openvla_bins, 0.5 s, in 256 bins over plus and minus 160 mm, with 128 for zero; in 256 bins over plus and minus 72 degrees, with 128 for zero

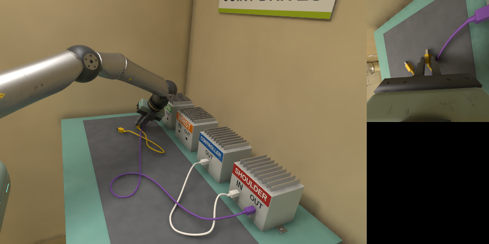R -192 7 1077, -58 59 56, 81 33 49, 15. Camera 484, 8 -91 -41

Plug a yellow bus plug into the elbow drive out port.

120 131 126 138 139 105 18
